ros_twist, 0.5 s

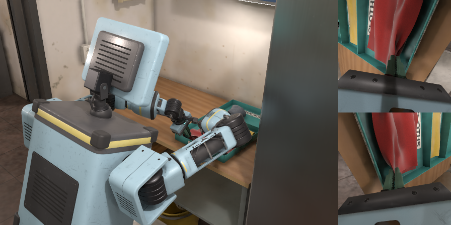R 652 -101 41, 52 3 -85, 85 0 52, 4. L 655 85 40, 51 -4 -86, -86 0 -51, 3. Base. Camera -540 -840 969, 66 58 -47, 66 -75 0

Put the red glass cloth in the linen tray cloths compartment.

right_twist: {linear: {x: 0.007, y: 0.001, z: 0.001}, angular: {x: 0.00, y: 0.00, z: 0.01}}
right_gripper: {position: 0.017}
left_twist: {linear: {x: 0.009, y: 0.000, z: 0.002}, angular: {x: 0.00, y: 0.00, z: 0.01}}
left_gripper: {position: 0.016}
cmd_vel: {linear: {x: 0.000, y: 0.000}, angular: {z: 0.000}}
